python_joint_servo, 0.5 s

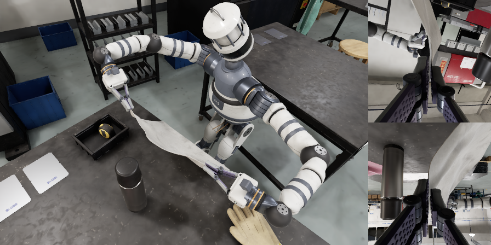R joints 128 20 69 44 -11 -80 107, 529 -28 1068, -7 84 -55, -100 -6 3, 2. L joints 128 84 69 76 0 -79 108, 418 359 1063, 33 -94 -2, 90 33 -28, 2. Torso joints 414. Camera 704 620 1683, -38 -56 -74, -85 53 4
right.servo_j([2.240, 0.344, 1.204, 0.763, -0.199, -1.398, 1.873])
right.gripper.move(0.002)
left.servo_j([2.227, 1.468, 1.208, 1.323, 0.000, -1.384, 1.891])
left.gripper.move(0.002)
torso.move(0.414)

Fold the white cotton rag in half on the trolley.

right.servo_j([2.191, 0.236, 1.184, 0.637, -0.227, -1.071, 1.765])
right.gripper.move(0.000)
left.servo_j([2.101, 1.155, 1.173, 0.844, 0.158, -1.458, 1.797])
left.gripper.move(0.000)
